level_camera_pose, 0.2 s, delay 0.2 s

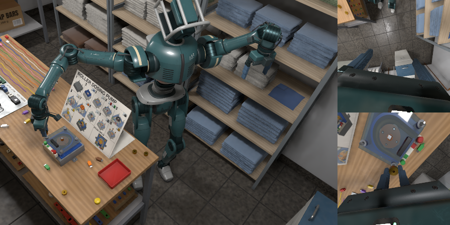R -464 1208 942, -1 100 0, 7 0 -100, 24. L 497 816 1064, 0 100 0, 91 0 41, 110. Base. Camera 2206, 9 72 69, 99 -12 0
R384802485499600500507500400024 L624704516500600500591500541110 B500500500

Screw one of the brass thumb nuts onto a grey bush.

R384804486500600500507500400014
